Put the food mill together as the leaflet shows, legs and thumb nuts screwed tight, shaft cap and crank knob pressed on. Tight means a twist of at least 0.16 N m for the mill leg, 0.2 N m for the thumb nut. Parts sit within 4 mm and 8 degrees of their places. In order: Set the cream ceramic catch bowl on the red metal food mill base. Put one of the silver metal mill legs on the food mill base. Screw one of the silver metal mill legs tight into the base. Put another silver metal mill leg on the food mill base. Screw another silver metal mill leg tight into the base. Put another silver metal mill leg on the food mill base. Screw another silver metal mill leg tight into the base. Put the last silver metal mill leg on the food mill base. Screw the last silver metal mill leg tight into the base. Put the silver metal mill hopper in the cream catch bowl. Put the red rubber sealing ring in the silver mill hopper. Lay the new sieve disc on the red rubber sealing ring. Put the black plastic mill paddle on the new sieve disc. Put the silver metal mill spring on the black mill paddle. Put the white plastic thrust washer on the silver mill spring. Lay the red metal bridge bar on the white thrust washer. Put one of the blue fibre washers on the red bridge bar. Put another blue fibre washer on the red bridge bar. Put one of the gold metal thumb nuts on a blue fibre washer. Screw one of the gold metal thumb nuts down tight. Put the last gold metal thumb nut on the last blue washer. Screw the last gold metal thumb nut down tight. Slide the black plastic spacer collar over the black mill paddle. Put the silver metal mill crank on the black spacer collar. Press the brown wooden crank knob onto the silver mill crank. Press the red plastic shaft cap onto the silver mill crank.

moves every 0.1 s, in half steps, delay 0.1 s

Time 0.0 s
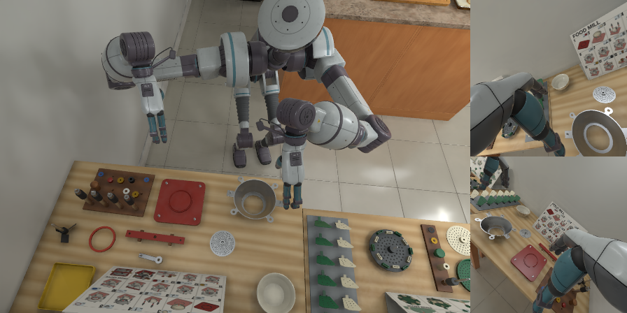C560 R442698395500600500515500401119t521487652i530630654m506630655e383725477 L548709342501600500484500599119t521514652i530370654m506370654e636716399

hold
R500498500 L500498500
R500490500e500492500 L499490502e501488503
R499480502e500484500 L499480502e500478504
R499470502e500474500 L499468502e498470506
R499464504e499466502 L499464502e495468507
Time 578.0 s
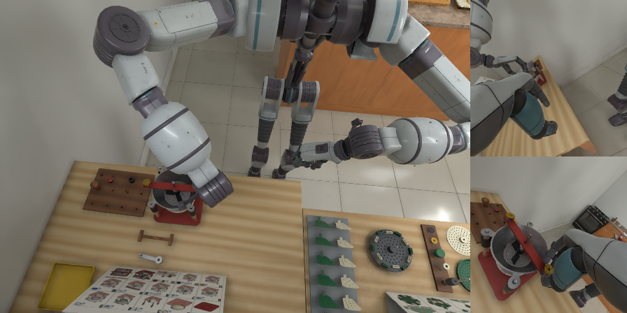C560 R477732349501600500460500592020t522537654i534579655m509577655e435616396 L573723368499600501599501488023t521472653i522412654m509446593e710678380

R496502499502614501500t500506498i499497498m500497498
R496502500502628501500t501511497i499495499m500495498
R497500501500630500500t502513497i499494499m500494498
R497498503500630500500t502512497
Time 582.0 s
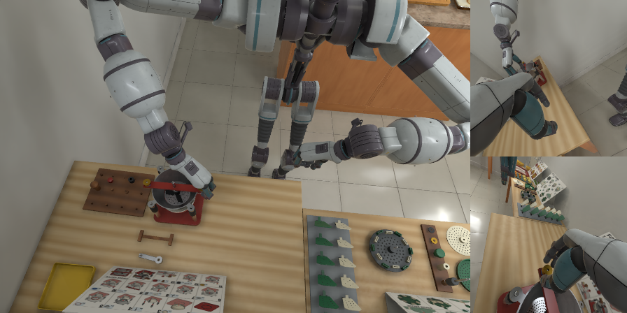C560 R477732349500600500580500439028t522534653i533583655m509582655e410617445 L573723367499600501599502488023t521472653i522412654m509446593e710678380

R498500499501422498500i500499500
R501500496500410500500
R503502497500396500500
R504502495500382500500e545490378
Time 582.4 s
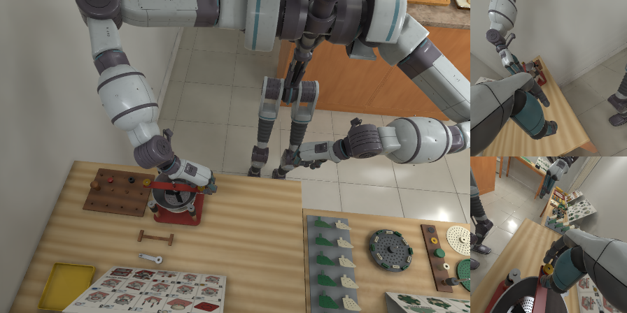C560 R476732350500600499600500492028t522534653i533582655m508583655e411624435 L573723368499600501599501488023t521472653i522412654m509446593e710679380

R503502497503376499500
R504502495502372501500
R503502497501372503500e573474378
R505502498501372503500
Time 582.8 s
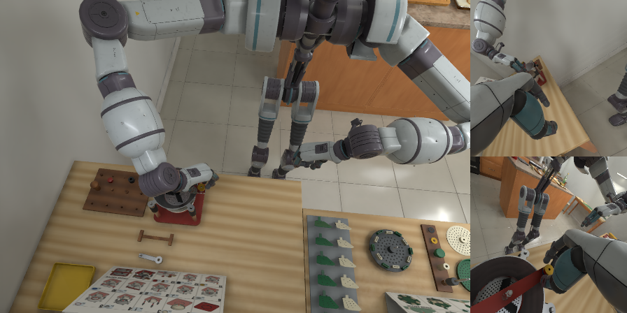C560 R476732349502600498571500570028t522534653i533582655m508583655e422622411 L573723367499600501599501488023t521472653i522412654m509446593e710679380

R505502498501372503500
R505504498500370504500
R504502500499372504500i500498500m501499500e549478446
R503500499499406504500t500504501i500494500m501495500
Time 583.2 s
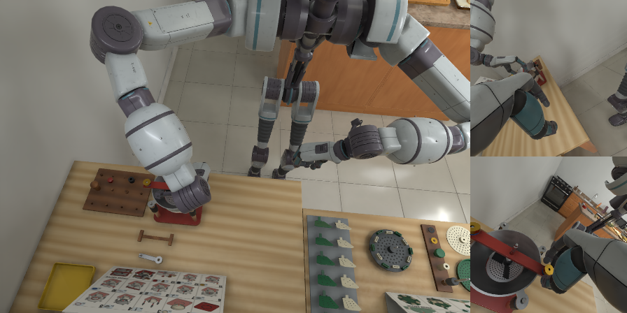C560 R476732349502600500490501600028t522534653i533582655m509583655e433617398 L573723367499600501599501488023t521472653i522412654m509446593e710678381

R502500501499452504500t500504501
R500502500500520504500t500505500m500495500e498508499
R498502499501580503500t500502499i500498499m500499499
R496502499501616503500t500506498i499496499m499498499
